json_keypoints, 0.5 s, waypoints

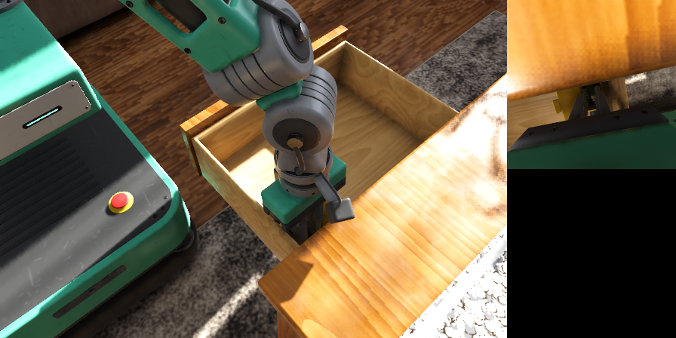R 456 330 44, 11 1 -99, 0 -100 -1, 16. Camera 619 132 604, -46 31 -83, 63 77 -6
{"arm": {"points": [442.9, 329.3, 163.1, 455.9, 348.2, 43.9, 456.0, 311.8, 43.7]}}

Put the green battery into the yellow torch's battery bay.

{"arm": {"points": [430.7, 328.7, 243.5, 443.3, 347.5, 124.3, 443.5, 311.0, 124.1]}}
